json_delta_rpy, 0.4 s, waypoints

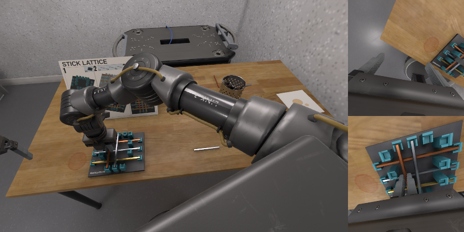R 517 84 40, 0 0 -100, -33 -94 0, 8. L 520 361 175, 0 0 -100, 0 -100 0, 110. Base. Head -26 52. Camera 117 -33 664, 55 -27 -79, -44 -90 0

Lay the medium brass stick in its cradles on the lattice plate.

{"right": {"position": {"x": 0.4, "y": 0.2, "z": -1.6}, "grip": 0.21}, "left": {"position": {"x": 0.3, "y": -0.2, "z": -0.1}}}
